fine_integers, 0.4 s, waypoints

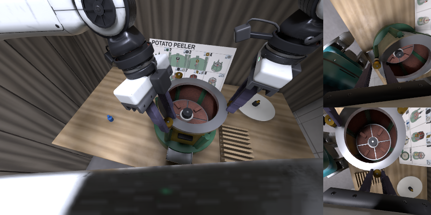R 332 -246 238, -1 0 -100, 82 -57 -1, 28. L 281 -29 242, -20 -33 -92, 86 -51 0, 40. Base. Head -3 56. Camera 140 -3 524, 56 -3 -83, -5 -100 0
33213,-24615,23757,-27794,-14562,103,2843,28110,-2921,24186,25282,14390,-5056,3951,0,0,0,-517,9772

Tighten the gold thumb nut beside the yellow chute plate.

33305,-24717,23589,-27834,-14555,100,2575,28113,-2960,23993,26573,15243,-1999,3951,-1,-1,0,-501,9764
